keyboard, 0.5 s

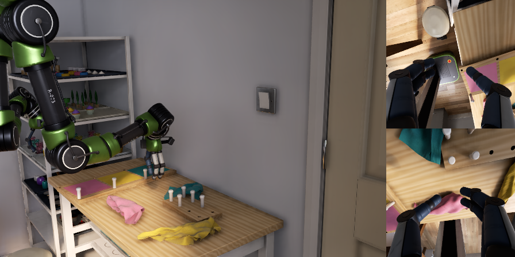R -159 461 1360, -1 100 0, 52 1 -86, 36, tips 0 -27 145, 12 26 147, -12 26 146. L -674 421 1627, 0 100 0, 96 0 29, 60, tips 0 39 145, 12 -38 146, -12 -37 146. Base. Camera 1383, -1 21 98, 100 3 0

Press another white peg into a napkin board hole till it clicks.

R> d85 f2 s15 e4
